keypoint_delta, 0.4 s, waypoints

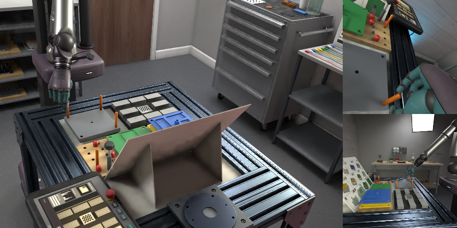R -329 724 1146, 1 100 -6, 11 -6 -99, 14, tips 15 26 124, 15 67 125, 7 44 74, -10 41 66, -21 39 59. Base. Camera 1643, 5 53 84, 100 -9 0

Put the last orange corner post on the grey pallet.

R502475498500500496499500505t500500500i500500500m500500500r500500500l500500500 B500500500
